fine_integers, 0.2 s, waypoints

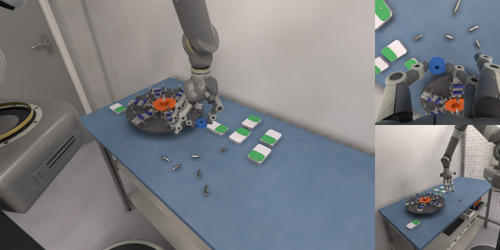R 442 -304 119, 0 0 -100, -39 92 0, 38, tips 0 -33 176, 30 94 177, 0 29 178, -30 94 176. Base. Camera -147 -376 556, 78 16 -61, 17 -98 -5
44236,-30404,11927,6330,-30759,-62,3826,0,-3293,17564,3034,9430,17658,0,2863,17804,-3034,9431,17632,0,0,0

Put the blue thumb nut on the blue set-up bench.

43174,-31476,7447,4181,-31125,63,2296,0,-2018,17247,3034,9485,17621,0,1011,17203,-3034,9465,17618,0,-2,0
